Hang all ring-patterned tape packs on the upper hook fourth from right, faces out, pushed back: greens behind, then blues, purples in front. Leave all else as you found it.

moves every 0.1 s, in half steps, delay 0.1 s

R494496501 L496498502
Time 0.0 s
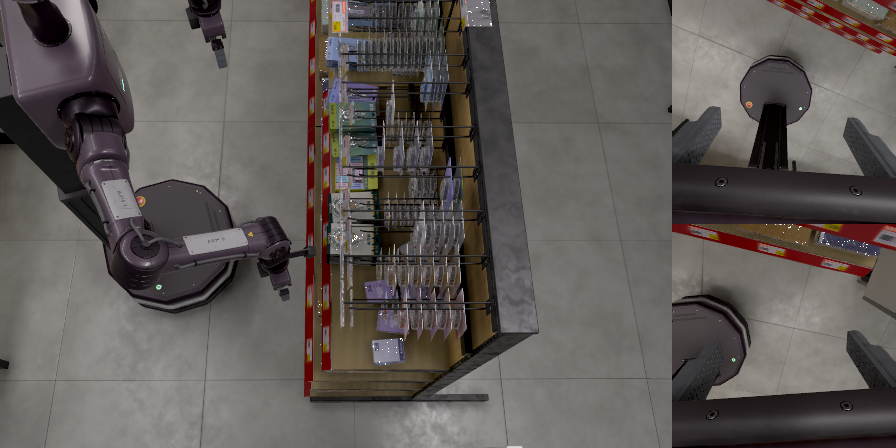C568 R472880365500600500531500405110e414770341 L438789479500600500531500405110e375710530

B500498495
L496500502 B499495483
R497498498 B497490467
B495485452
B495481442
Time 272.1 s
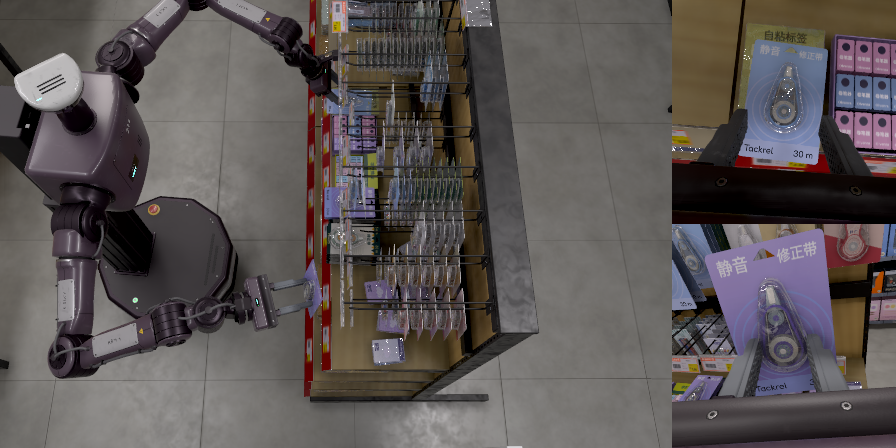C568 R494818338594518528526511404040e362840306 L514899518555584501501500400063e410826554

L520538500
L517530500
L512524501
L507516500
L502510501
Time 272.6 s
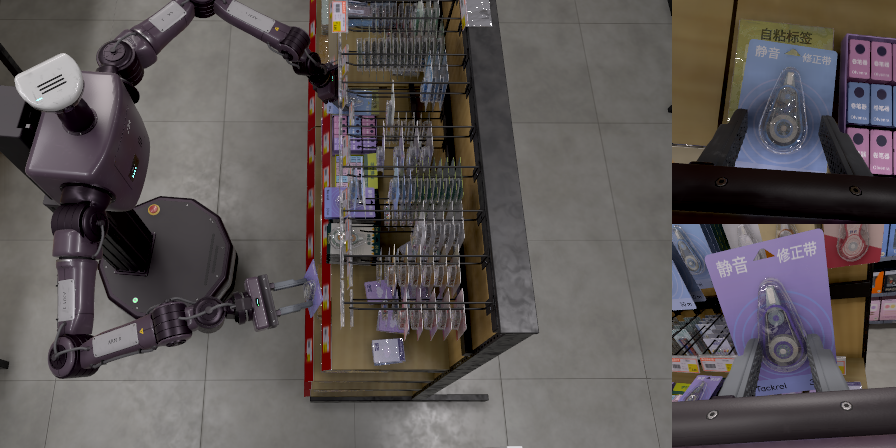C568 R494818338594518528526511404040e362840306 L518906518555584501502500400063e414828550

hold
L500498500
L500498500500500500469
hold
L497498500
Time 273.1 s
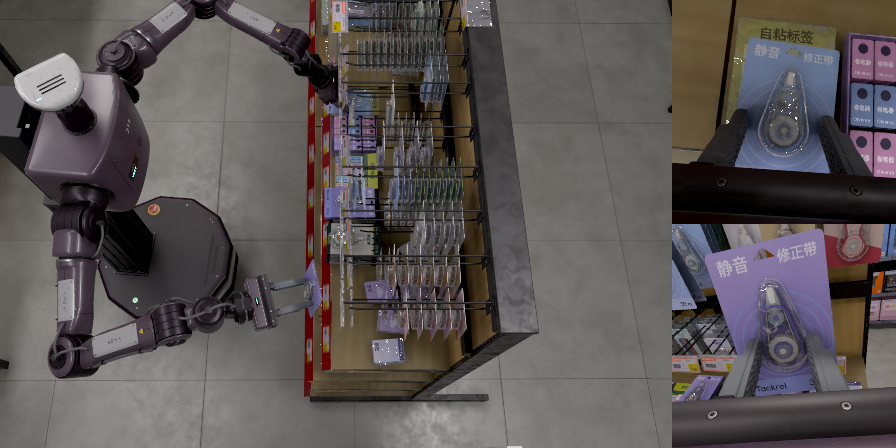C568 R494819338594518528526511404040e362840306 L518906519555584501502500400063e415829550

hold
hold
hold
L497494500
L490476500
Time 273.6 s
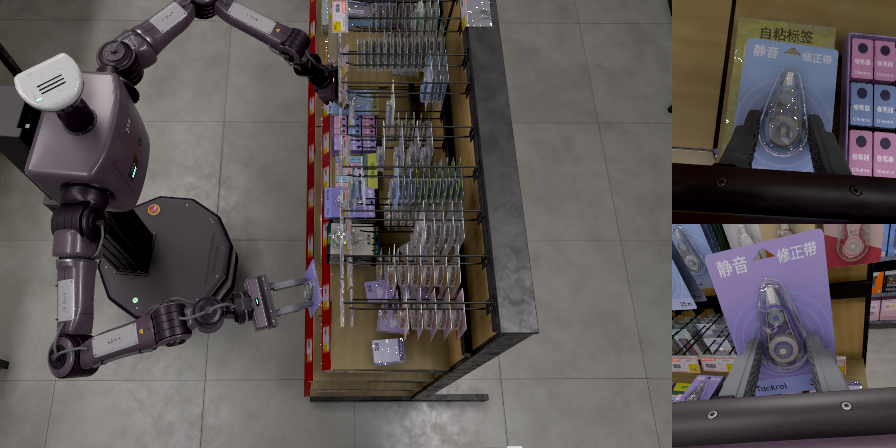C568 R494818338594518528526511404040e362840306 L518906518554584501502500400041e414829550

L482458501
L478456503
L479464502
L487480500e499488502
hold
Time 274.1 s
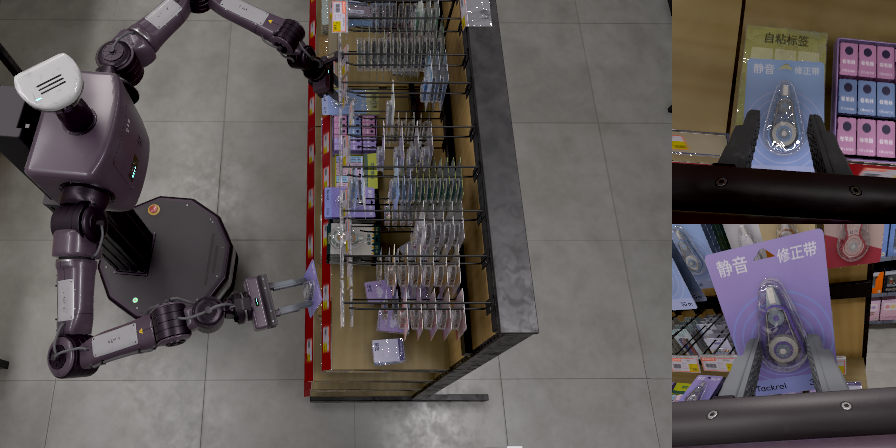C568 R494818338594518528526511404040e362840306 L514897519555584501502500400042e411825553

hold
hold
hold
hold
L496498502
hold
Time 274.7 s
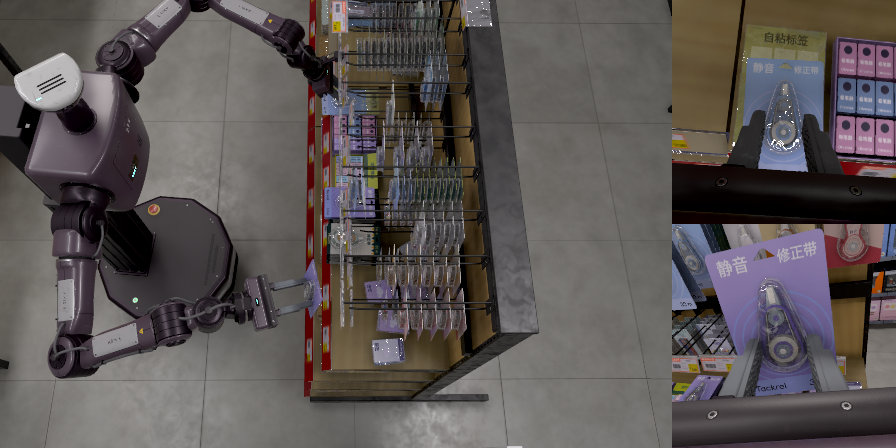C568 R494818338594518528526511404040e362840306 L514897519555584501502500400032e411825553

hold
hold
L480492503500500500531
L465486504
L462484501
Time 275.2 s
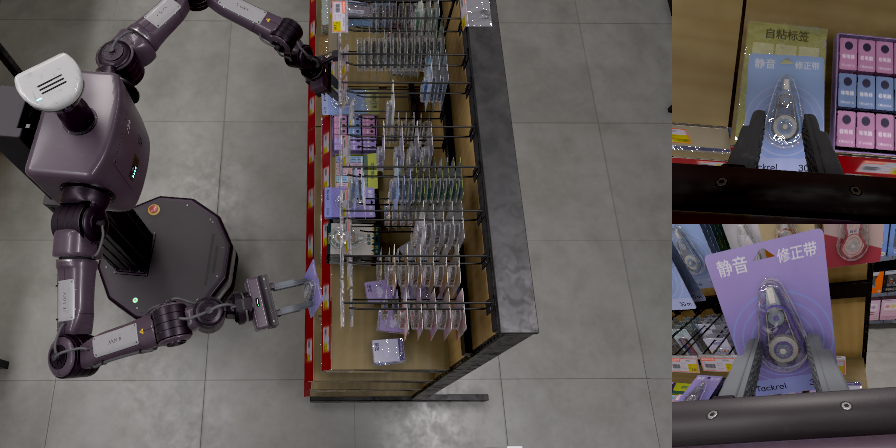C568 R494818338594518528526511404040e362840306 L509895519555584501502500400032e408825555

L467486501498502499500
L482492501
hold
hold
L498498499
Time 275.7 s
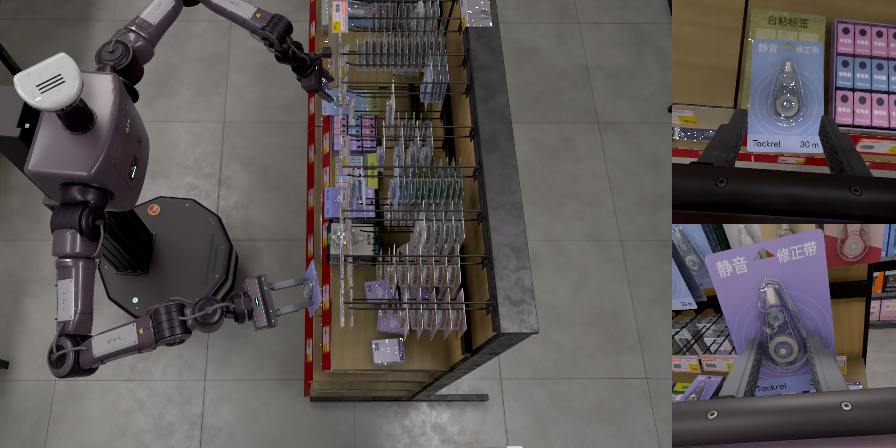C568 R494819338594518528526511404040e362840306 L506894519555584500501499400063e404825558

hold
L504508501
L518528499502498501500
L527540497
L528542496
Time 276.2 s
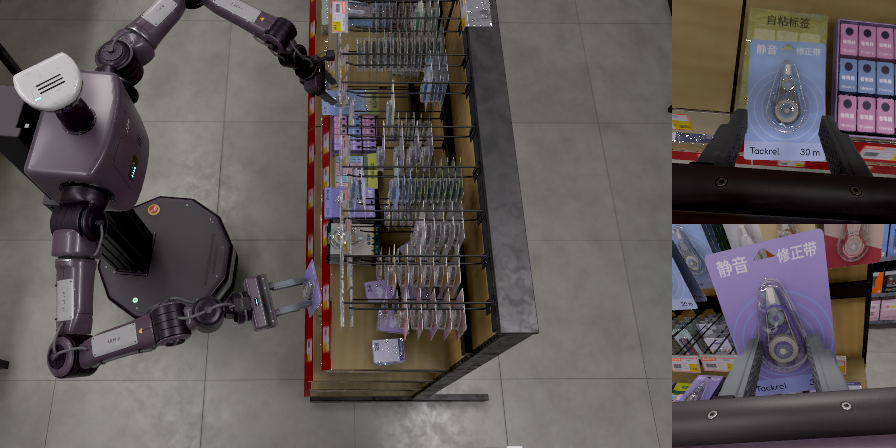C568 R494819338594518528526511404040e362840306 L510899519554584501501500400063e408826555

L522534497
L516526499
L509516502
hold
hold
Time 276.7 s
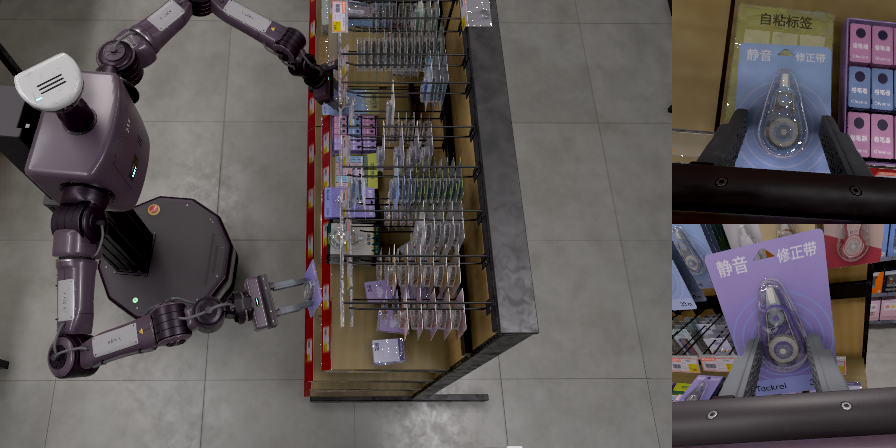C568 R494818338594518528526511404040e362840306 L514906518554584501501500400063e412829552

L497498500500500500469
hold
hold
L499498502
hold
hold
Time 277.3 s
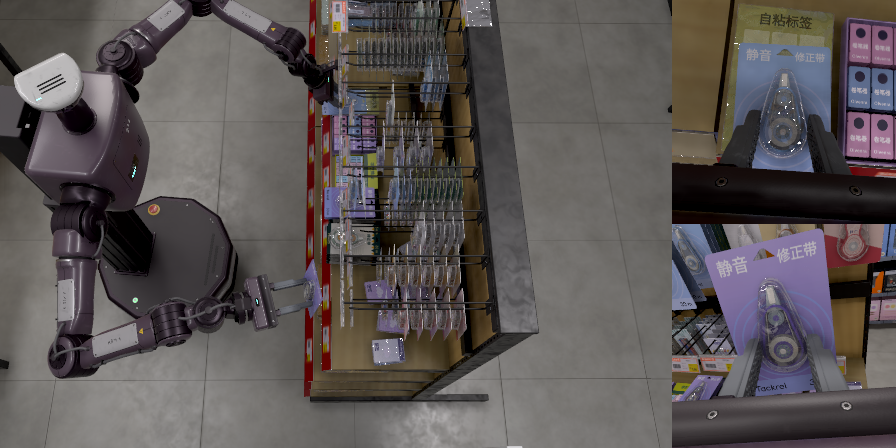C568 R494819338594518528526511404040e362840306 L514906518554584501501500400039e412829552

L497496500
L490478500
L483458502500500500504e492482507
L476454502
L476464502
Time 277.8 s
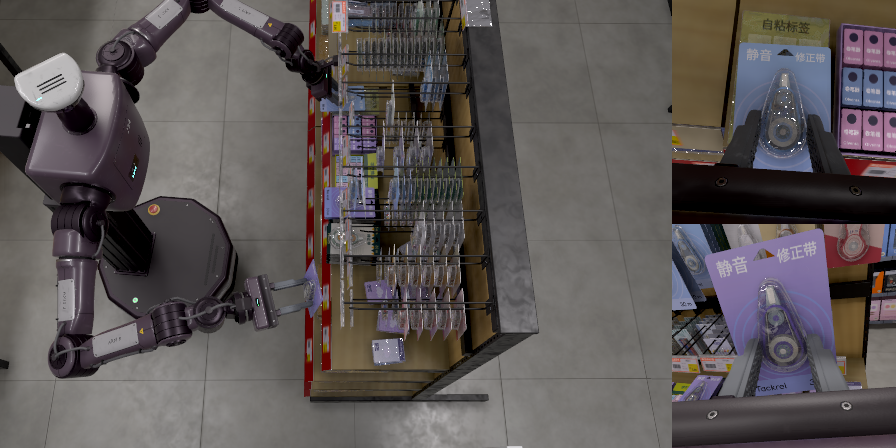C568 R494818338594518528526511404040e362840306 L511899518554584501501500400039e409826554

L484480501
hold
hold
hold
hold
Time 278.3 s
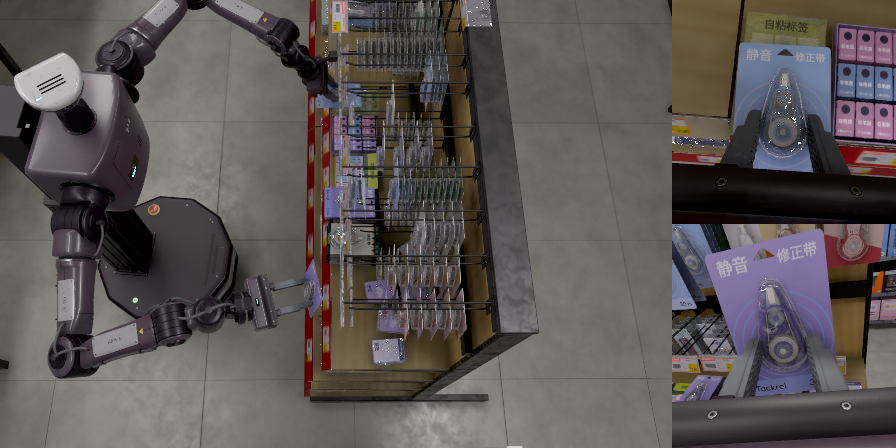C568 R494819338594518528526511404040e362840306 L510897518554584501501500400039e408825555

hold
L471482489499504494500
L445464477498510489500
L428450466499514484500
L423444456498516483500
L429442442498516483500
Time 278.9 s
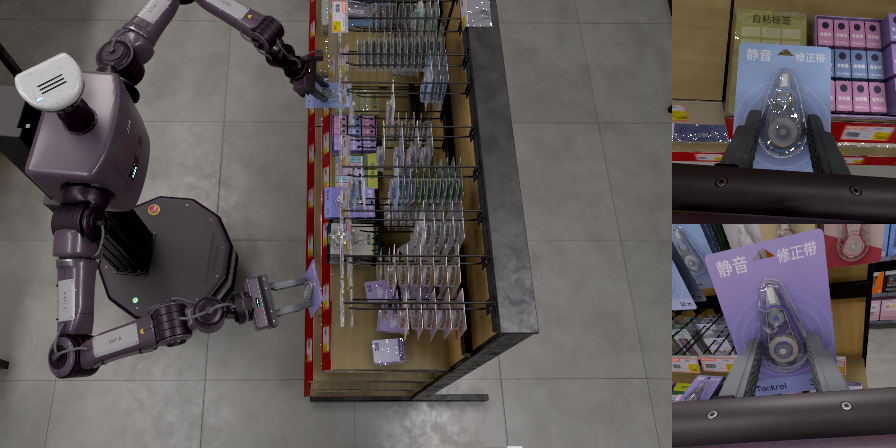C568 R494818338594518528526511404040e362840306 L497889512561579496493500400039e394825563

L441440429496516482500
L461440419496516482500
L478438412494516481500
L490438406494514481500e531488488
L496442405494512481500e543480482
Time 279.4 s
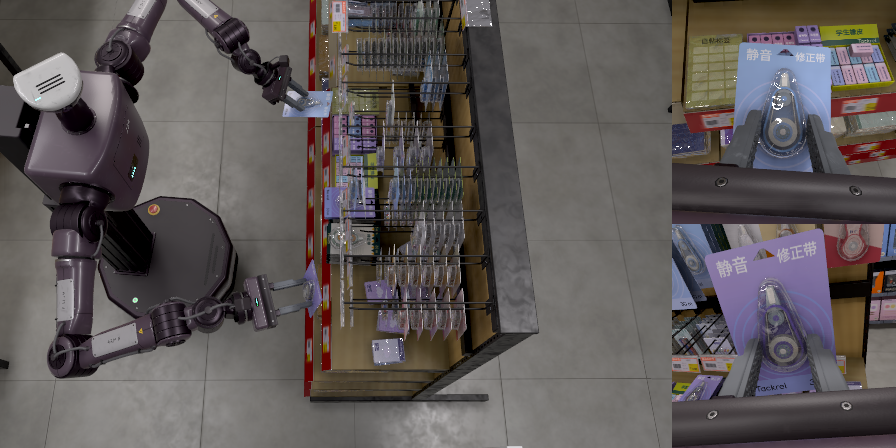C568 R494819338594518528526511404040e362840306 L486872491573567483479498402039e392824563

L499442404494512481500
L499442404494512481500
L500442406494512481500
L504442408494510478500
L503440405495506476500e569478451
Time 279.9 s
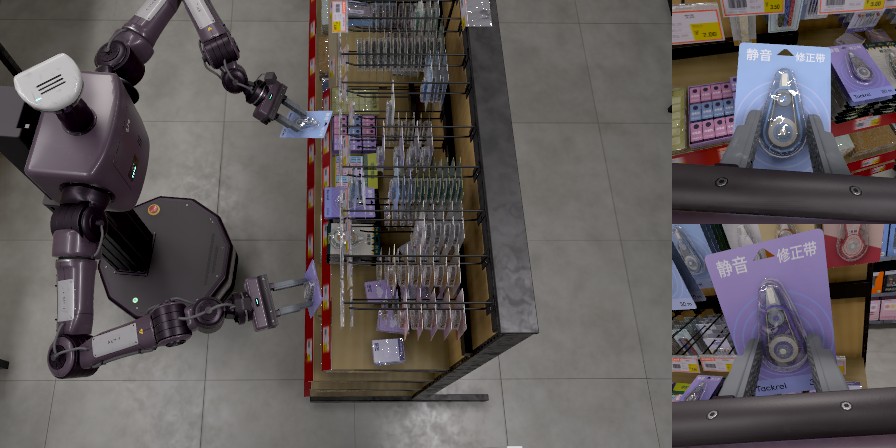C568 R494819338594518528526511404040e362840306 L486856464581551471468498405039e407819555

L502438404495504476500e571468441
L505438406495502476500
L508440412495498474500
L513440412493494472500
L514442414494492471500e566478397
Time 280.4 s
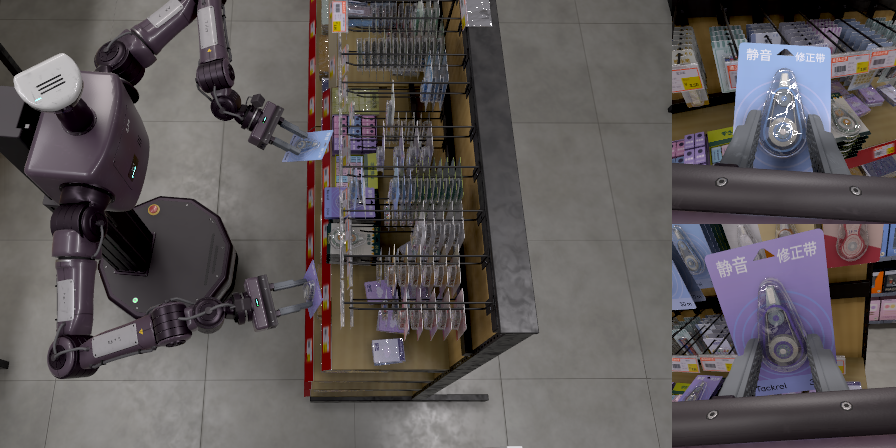C568 R494819338594518528526511404040e362840306 L488840438590529468467502406039e427812535

L515442416495488469500
L515438419495484469500e557520380
L514440421494482468500e546546385
L515444426494482468500e531526394
L514444428494482468500
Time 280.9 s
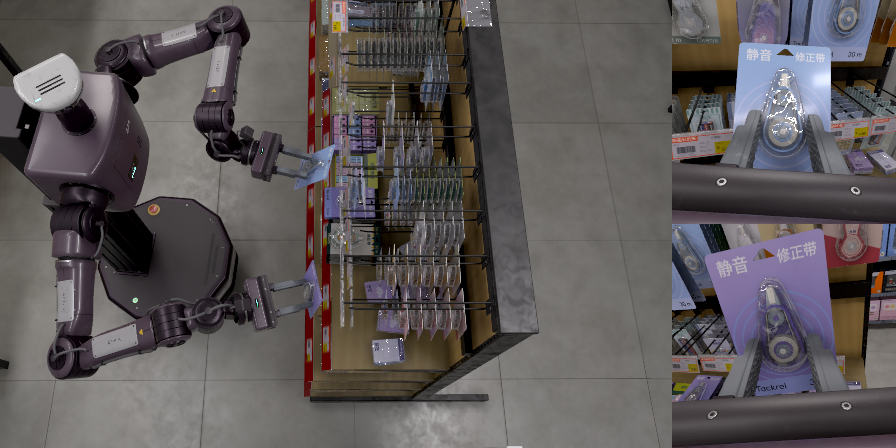C568 R494819338594518528526511404040e362840306 L494823412598498482483505402039e440817503

L512440430494482468500
L518436436496486475500
L525432446498492483500
L526438465497496490500
L524450481
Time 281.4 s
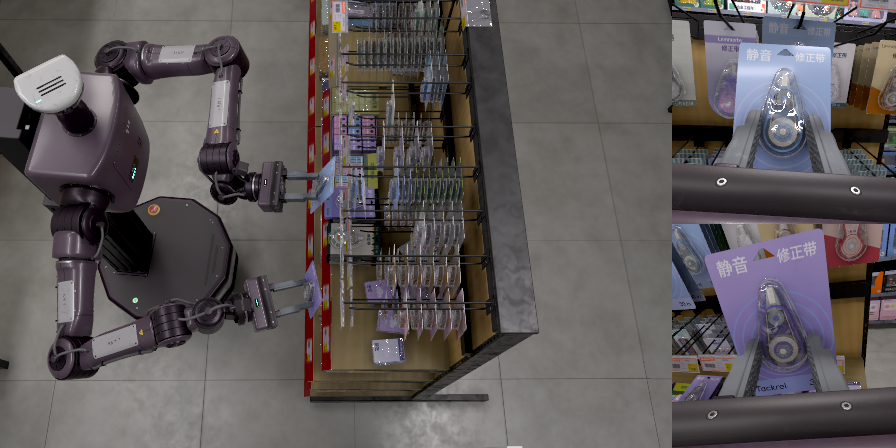C568 R494819338594518528526511404040e362840306 L500807396597478494495503400039e437805482

L515472494
hold
hold
hold
hold
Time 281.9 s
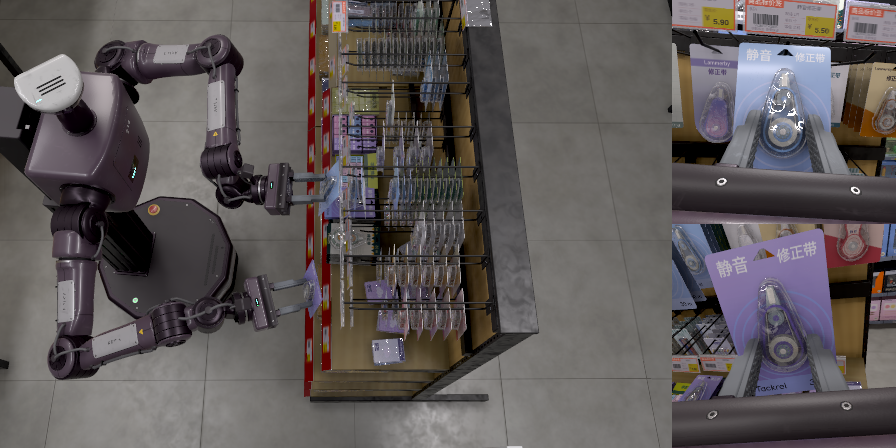C568 R494819338594518528526511404040e362840306 L503803394597478494495503400039e436802480

hold
L498498506
hold
hold
hold
L500490500501500498500
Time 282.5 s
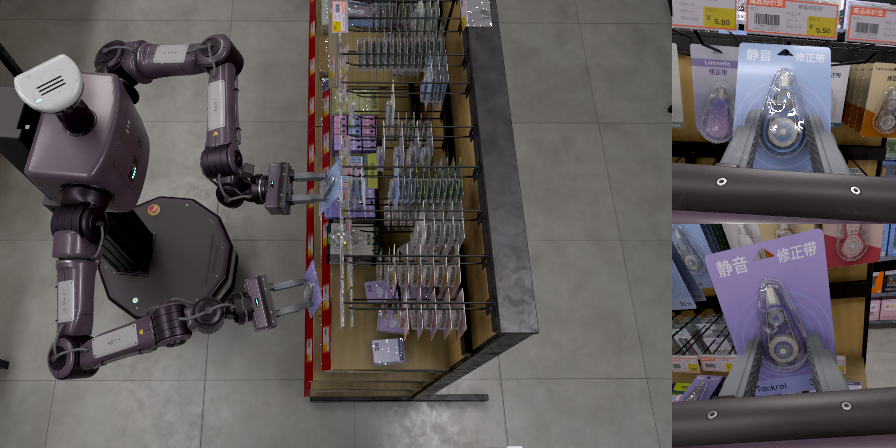C568 R494819338594518528526511404040e362840306 L503803394597478494495503400039e436802481

L501482498
L502480497
L504484498e491484488
L506490502e493484490
L509498504e493488492
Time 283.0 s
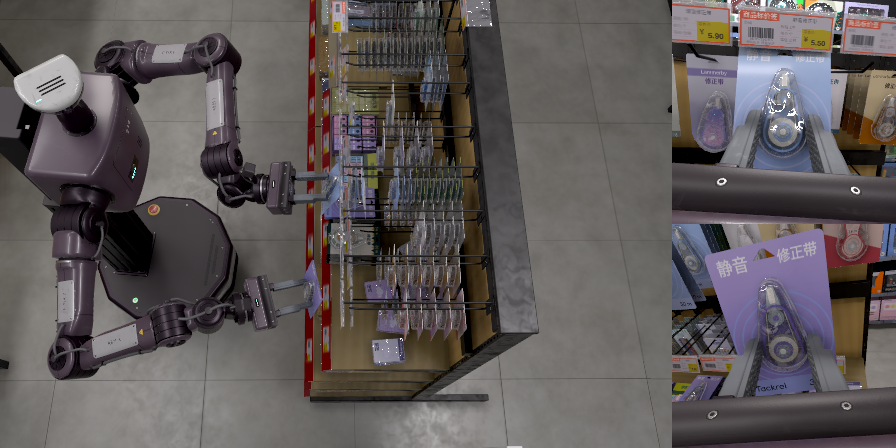C568 R494819338594518528526511404040e362840306 L504799393597477494495503400039e435799479

L512504504
L512506504
L512506504
L512506504
L508502503
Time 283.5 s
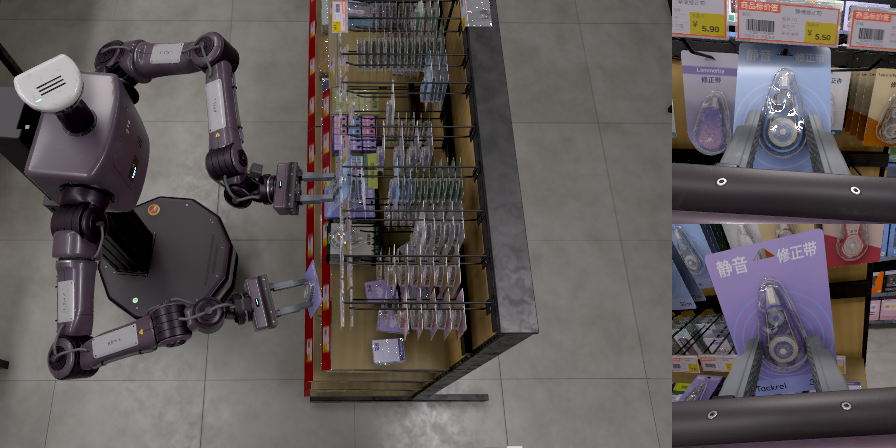C568 R494819338594518528526511404040e362840306 L509801393597477494495503400039e434797478

hold
hold
L495498504
hold
L502500504499500494500
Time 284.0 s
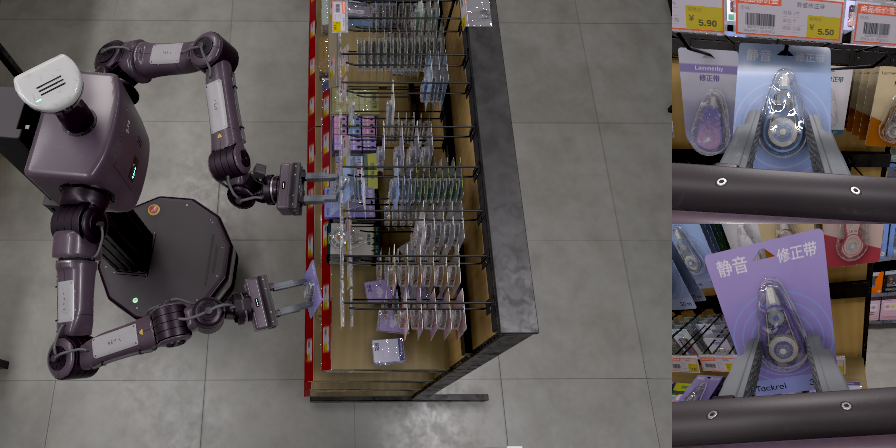C568 R494819338594518528526511404040e362840306 L509801393597477494495503400039e434797478

L508502506500498490500
L508504506500498487500
L508502506500498487500
L508502506498496489500
L509502504500496490500
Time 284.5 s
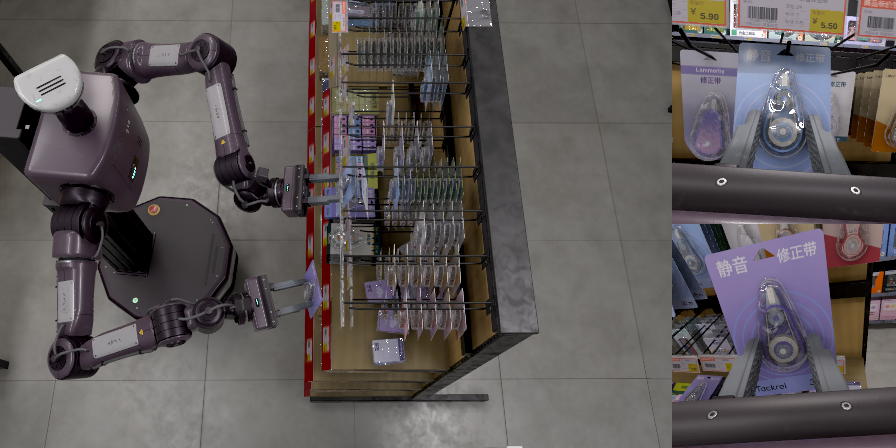C568 R494819338594518528526511404040e362840306 L512802394595468496497504400039e433796475

L515502504501498488500
L518500506500498487500
L518500506498496489500
L515498506500496490524
L508496506499498494500
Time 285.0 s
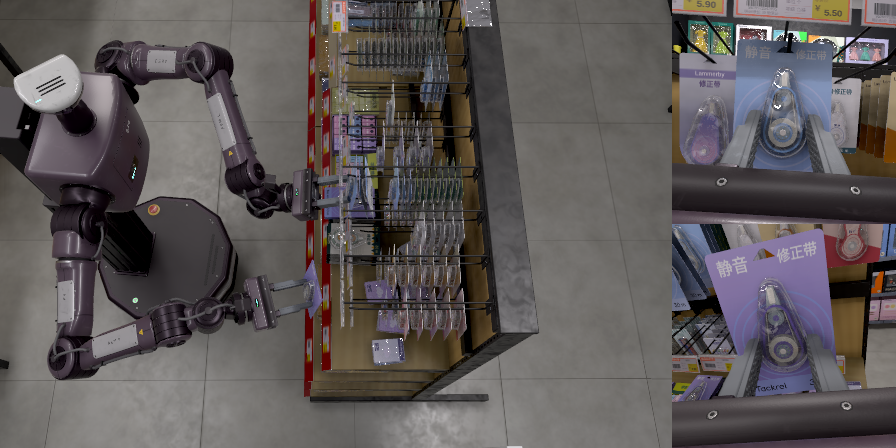C568 R494819338594518528526511404040e362840306 L517803394590457498500504400039e431796470

hold
hold
hold
hold
L493504500
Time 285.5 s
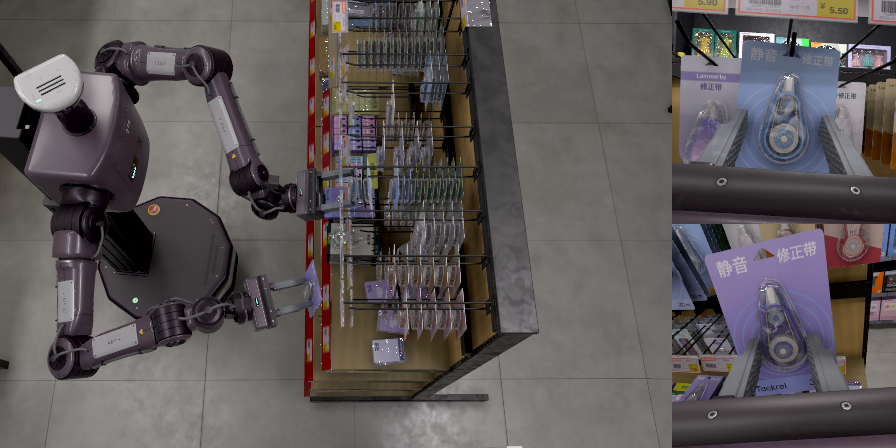C568 R494818338594518528526511404040e362840306 L518803395590456499501504400063e431796470

L469514502
L442528507
L436542512500502510500
L444552518502504521500
L462552521501506528500
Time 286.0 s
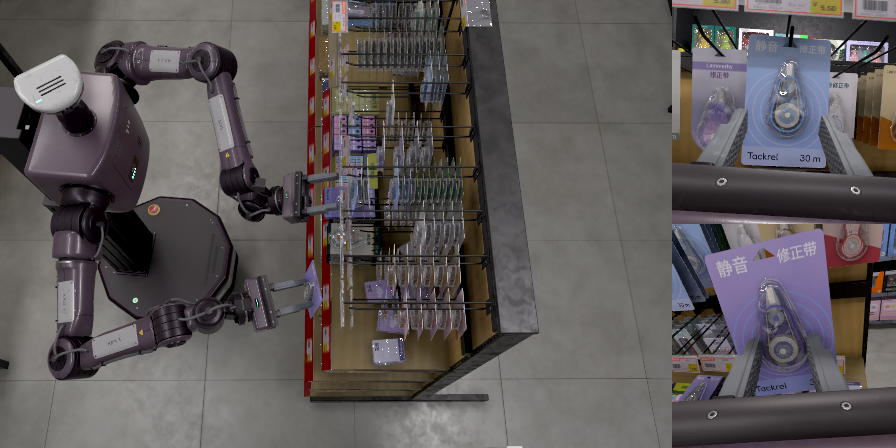C568 R494819338594518528526511404040e362840306 L507810395592461497499504400063e435801478

L478550523501506533500
L484548525501508536500
L482546524501508536500
L481548526501508536500
L482550524501508536500
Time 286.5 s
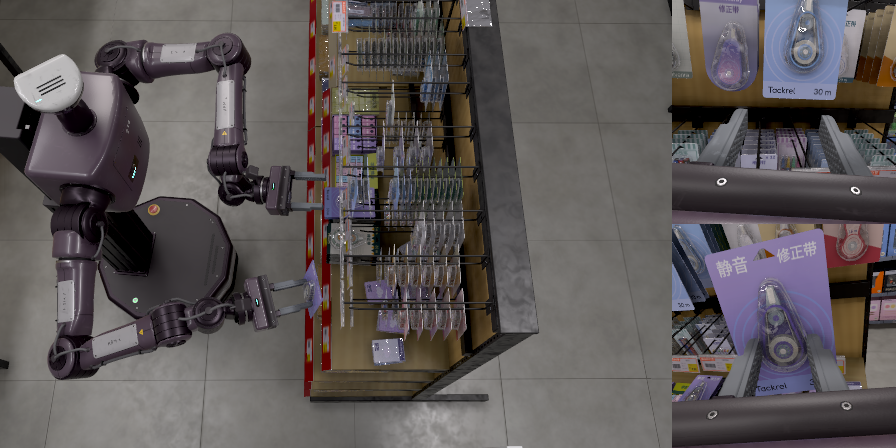C568 R494819338594518528526511404040e362840306 L501824401599493490490504401063e441818493

L484550525502506534500
L485552526502504534500
L487554528501502536500
L487556528501502536500
L489556529501500536500
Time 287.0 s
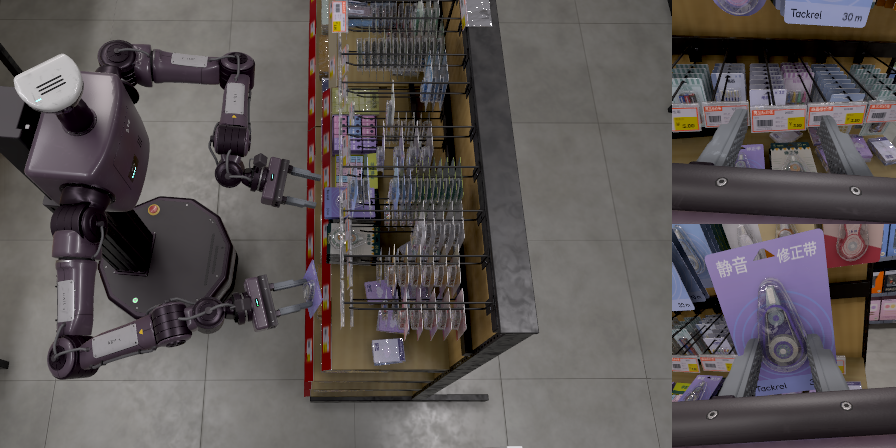C568 R494819338594518528526511404040e362840306 L497841409594530485484501401063e438849493

L490556530501496536500e444624438
L495560531502490534500e435604437
L495560534502486534500e442574444
L498560533502486531500e455546454
L505562531503484530500e472524464
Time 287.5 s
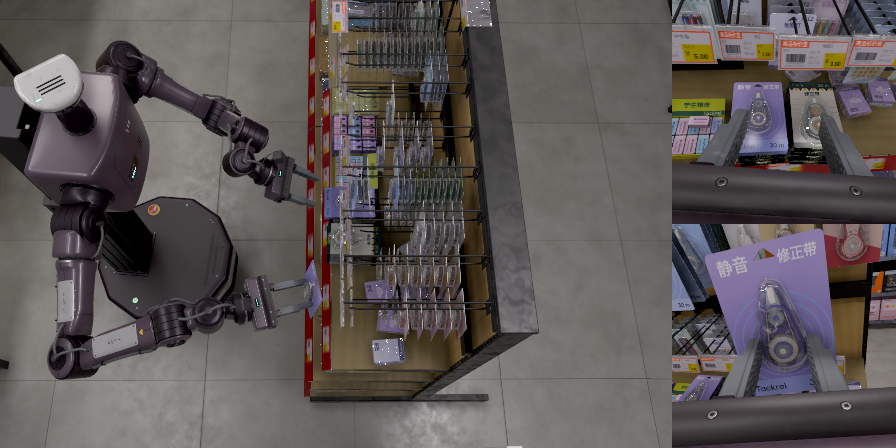C568 R494819338594518528526511404040e362840306 L496856416581558492491498400063e422875477

L524564528503486527500e495502486
L543562522502488524500e517482508
L549544514502492514500e532470521
L544524508e534466528
L526508505
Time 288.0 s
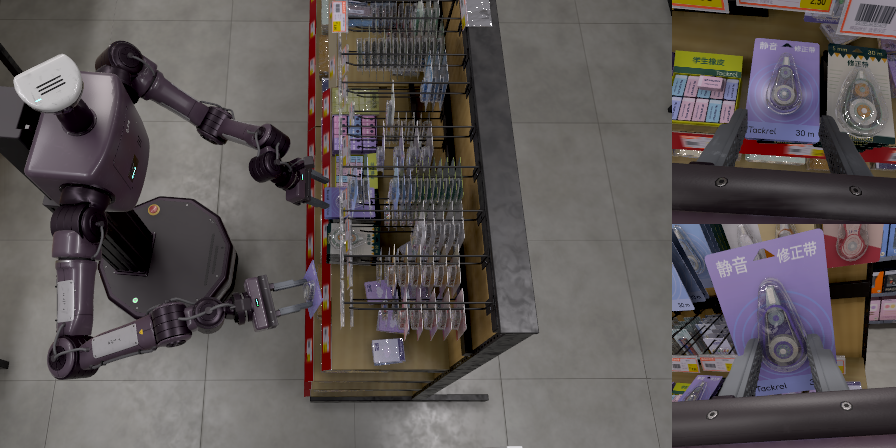C568 R494819338594518528526511404040e362840306 L506872421568573501501500400063e425872478

hold
hold
hold
hold
hold
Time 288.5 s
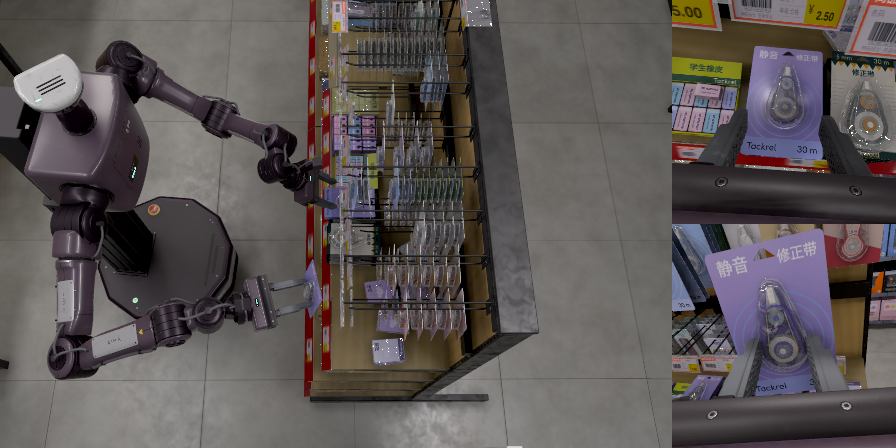C568 R494819338594518528526511404040e362840306 L508873421569573501501500400063e426871479

L514512501498500499500
L528528499498500496500
L532532504499500494500
L528530503
L520524503
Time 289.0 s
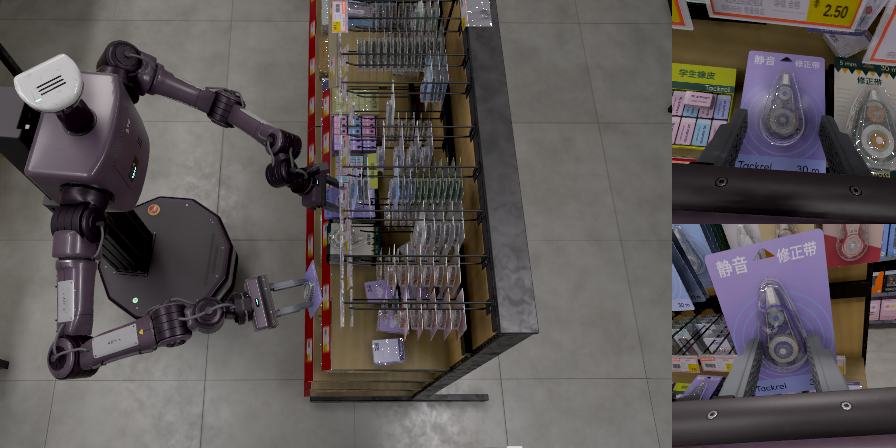C568 R494819338594518528526511404040e362840306 L516880421570571501502500400063e430866487

L515516504
L506508505
hold
hold
L497498500500500500469
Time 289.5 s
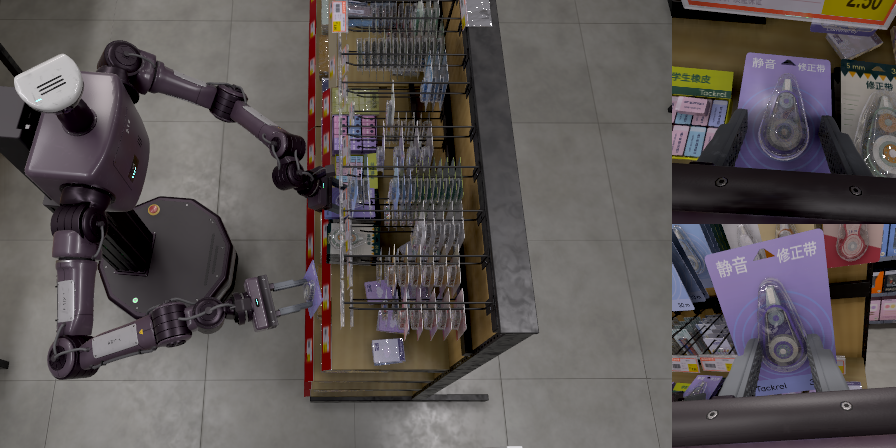C568 R494819338594518528526511404040e362840306 L517882421570571500501499400063e431865489

hold
hold
L498496503
hold
hold
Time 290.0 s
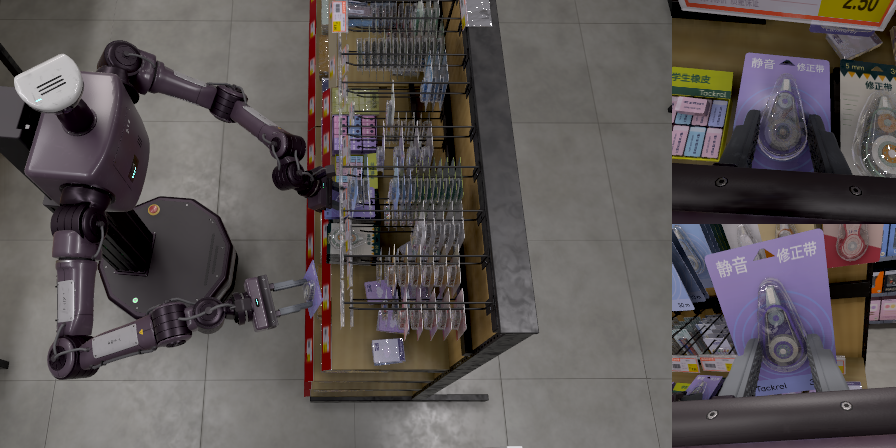C568 R494819338594518528526511404040e362840306 L518882421570571501501500400040e431864488

L496496502
L489480502
L480462500498500499504
L474460501
L473468500
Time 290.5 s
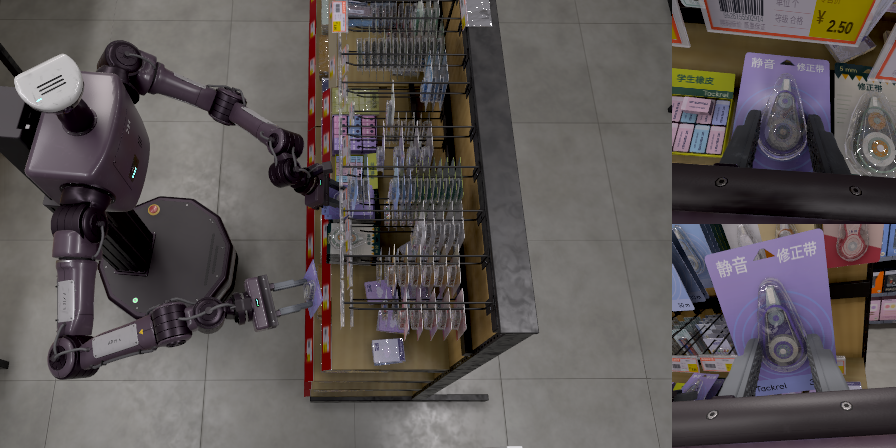C568 R494819338594518528526511404040e362840306 L514876421571571500501499400040e430867485

L483482502
L493494502
hold
hold
hold
hold
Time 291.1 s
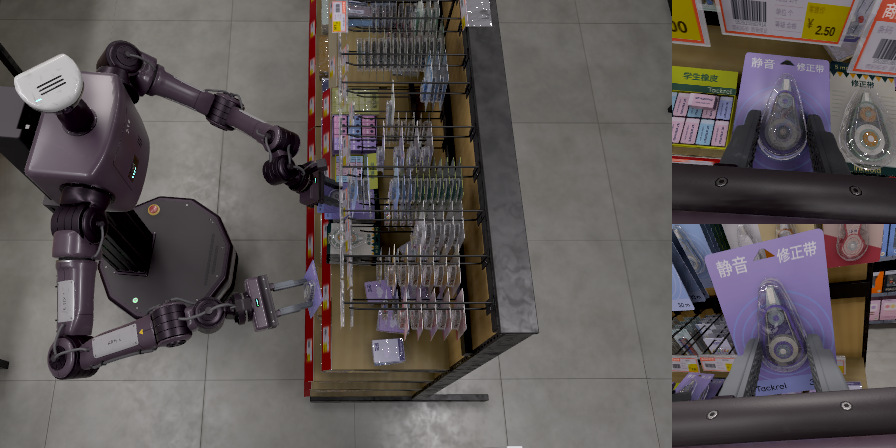C568 R494819338594518528526511404040e362840306 L512874421571571500501499400040e429868484

hold
L465490497500506493500
L430480490500512487500
L408470486500516483500
L405460484498516479500e469538502
L418442476497516473500e488514506
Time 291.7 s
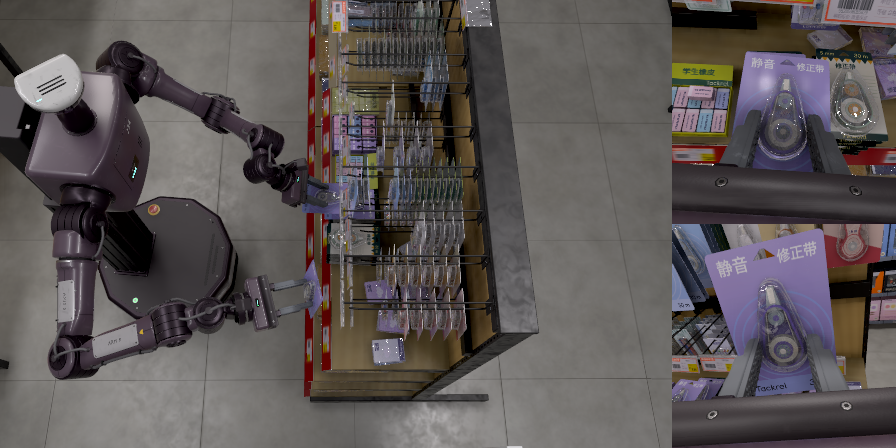C568 R494818338594518528526511404040e362840306 L497869418578563493492499400040e422878485

L437424471497516470500
L468410469495512466500
L493406470495508464500
L505412474496504462500
L508420479494500461500
